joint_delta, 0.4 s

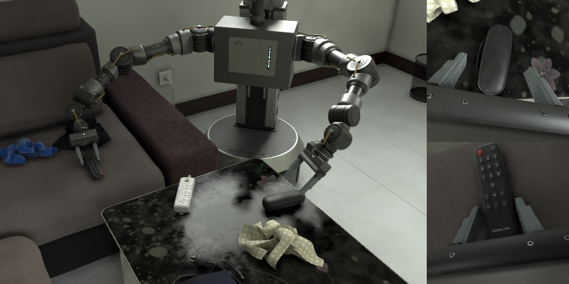R joints 83 53 -119 43 -15 46 -108, 676 -554 -14, 52 47 -71, 67 -74 0, 55. L joints 101 35 -125 64 -22 33 -94, 743 278 91, 38 -56 -74, -83 -56 0, 95. Torso joints 286. Camera 2007 321 1026, -82 -22 -53, -26 97 0

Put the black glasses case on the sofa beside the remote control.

R513505495510492498499512 L500500500501500500500500
